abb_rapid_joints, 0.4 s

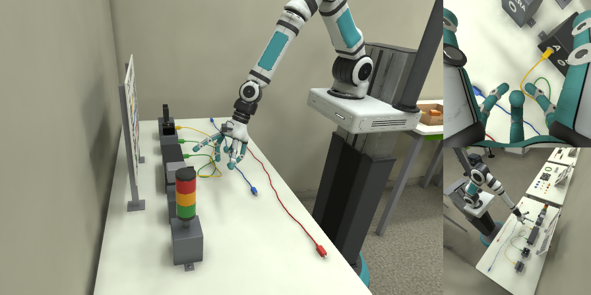R joints -12 34 117 47 8 65, 606 145 112, 38 18 -91, -10 -97 -24, 93, tips 0 -119 127, 111 -36 130, 14 19 147, 12 -17 93, -23 -8 147. Torso joints 795. Base. Camera 838 958 597, -23 -86 -46, -97 24 5
MoveAbsJ [-12.3,33.6,117.0,47.4,7.7,64.8], vmax, fine, tool0;
g_MoveTo 93.2;
Set_thumb [0.0,-119.1,127.1];
Set_index [111.2,-36.1,129.5];
Set_middle [13.7,19.3,147.3];
Set_ring [12.1,-17.1,93.1];
Set_little [-23.0,-7.6,146.9];
Set_torso [794.9];
Set_base [0.0,0.0,0.0];

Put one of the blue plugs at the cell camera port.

MoveAbsJ [-9.1,33.1,117.6,56.2,18.9,41.2], vmax, fine, tool0;
g_MoveTo 92.7;
Set_thumb [0.0,-118.1,127.4];
Set_index [111.7,-35.8,129.2];
Set_middle [13.8,19.4,147.2];
Set_ring [11.8,-16.6,93.5];
Set_little [-23.1,-7.7,146.8];
Set_base [-0.1,0.0,0.0];
